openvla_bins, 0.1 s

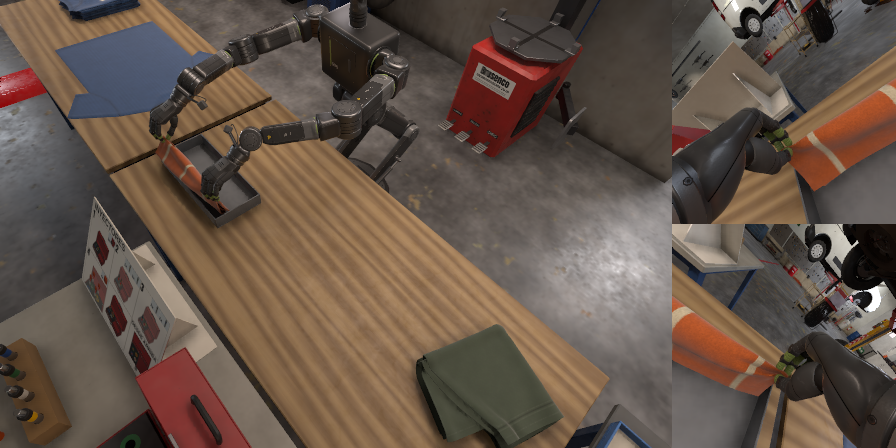R -610 -308 1373, -29 67 68, -67 37 -64, 5, tips 16 39 123, 21 59 125, 4 58 125, -12 54 122, -28 56 109. L -395 -101 1239, -26 70 66, 73 -31 61, 1, tips 16 -43 122, 21 -59 125, 4 -58 124, -12 -53 122, -28 -56 109. Base. Camera 1095, 6 -59 -81

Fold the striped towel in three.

127 129 128 127 127 128 1 128 128 128 128 128 128 128 128 128 128 128 128 128 128 128 127 129 128 128 128 128 0 128 128 128 128 128 128 128 128 128 128 128 128 128 128 128 128 128 128
